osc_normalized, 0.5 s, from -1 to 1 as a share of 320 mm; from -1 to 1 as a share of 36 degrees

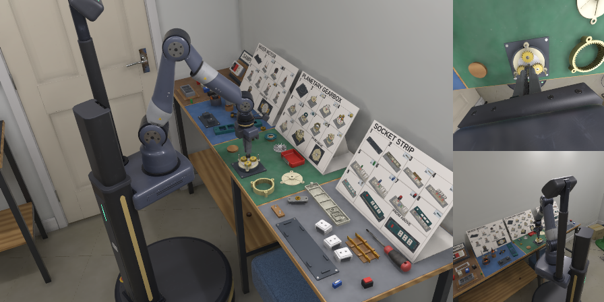R 351 -223 90, 0 0 -100, -16 -99 0, 6. Base. Camera -615 -1371 1088, 50 67 -55, 76 -64 -8

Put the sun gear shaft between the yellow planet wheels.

[-0.006, -0.003, -0.046, 0.000, 0.000, 0.014, 1.00, 0.000, 0.000, 0.000]
